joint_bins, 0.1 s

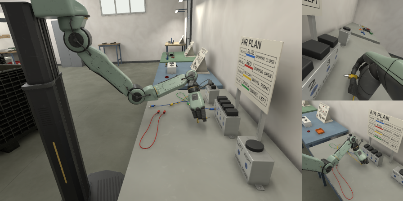R joints 4 33 75 -42 -106 107, 685 -191 845, 25 -13 -96, -48 -88 0, 1, tips 19 41 129, 26 68 131, 8 55 75, -14 52 67. Torso joints 593. Base. Camera 200 -975 1343, 21 90 -38, 97 -25 -5

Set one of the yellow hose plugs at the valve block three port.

130 130 127 134 123 131 0 128 128 128 128 128 128 128 128 128 128 128 128 128 128 128 128
